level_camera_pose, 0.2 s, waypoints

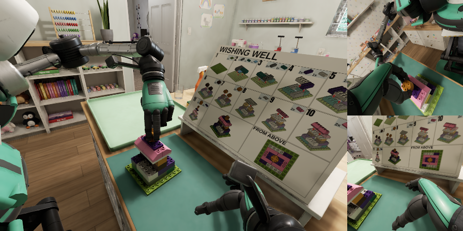R 109 329 232, -49 72 50, 72 0 70, 96, tips 15 -12 123, 21 106 124, 4 106 125, -13 107 122, -28 104 102. L -51 246 352, 0 100 0, -24 0 97, 24, tips 15 -26 125, 23 -64 126, 6 -65 126, -10 -43 56, -22 -42 51. Camera 393, 2 48 88, 100 -4 0
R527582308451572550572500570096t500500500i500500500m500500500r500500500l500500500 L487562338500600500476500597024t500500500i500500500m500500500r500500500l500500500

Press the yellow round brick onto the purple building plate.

L487562338502600501478500598009t502476493i499513496m500512496
